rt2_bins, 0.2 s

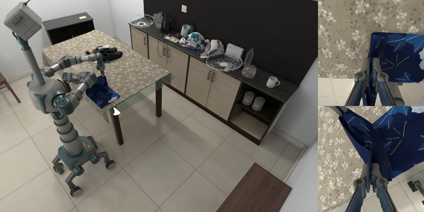R 392 219 924, 68 -1 -73, -42 -82 -38, 2. L 591 216 918, -1 0 -100, -1 -100 0, 2. Base. Camera -221 -1440 2235, 49 50 -71, 71 -70 0

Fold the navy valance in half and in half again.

0 128 131 112 128 128 128 253 128 131 111 128 128 128 255 128 128 128
